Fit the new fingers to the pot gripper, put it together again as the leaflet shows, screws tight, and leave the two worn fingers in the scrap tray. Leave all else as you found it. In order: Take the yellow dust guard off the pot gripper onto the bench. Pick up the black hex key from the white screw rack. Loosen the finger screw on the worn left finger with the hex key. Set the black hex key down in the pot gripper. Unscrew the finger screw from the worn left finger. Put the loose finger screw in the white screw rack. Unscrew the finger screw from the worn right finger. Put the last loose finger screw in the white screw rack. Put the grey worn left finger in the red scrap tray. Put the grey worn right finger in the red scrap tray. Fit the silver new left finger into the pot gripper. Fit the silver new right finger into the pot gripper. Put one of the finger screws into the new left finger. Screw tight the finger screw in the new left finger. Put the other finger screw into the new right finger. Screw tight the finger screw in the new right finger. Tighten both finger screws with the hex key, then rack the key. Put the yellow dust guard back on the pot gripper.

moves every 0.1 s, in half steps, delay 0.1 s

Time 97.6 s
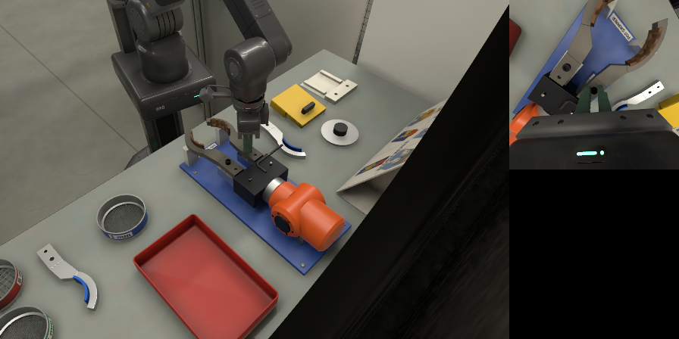C549 R501660406500600500485500599012e472534463

R499496502500398500500
R499496502500396500500
R499494502500396500500
R499494502500398500500
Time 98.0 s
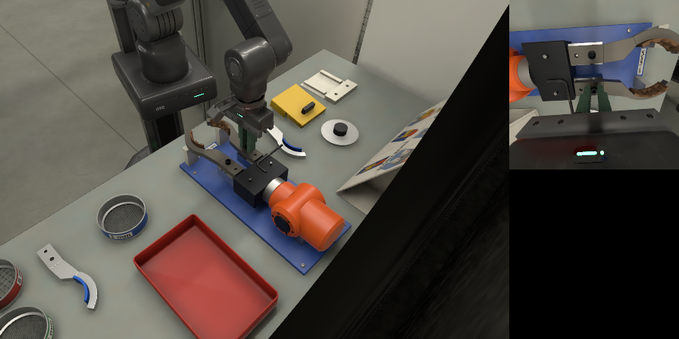C549 R501660405499600500421499561012e472534463

R499494502500398500500
R499494502500398500500
R499494502501408498500
R499494502501428498500
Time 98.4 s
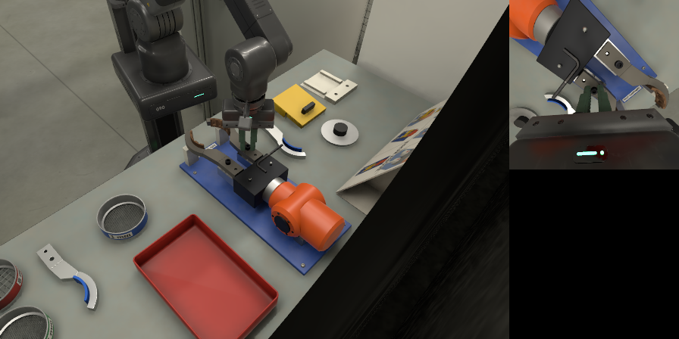C549 R501660405499600500401499489012e472534463

R499494502500454500500
hold
R499496502500496500500
hold
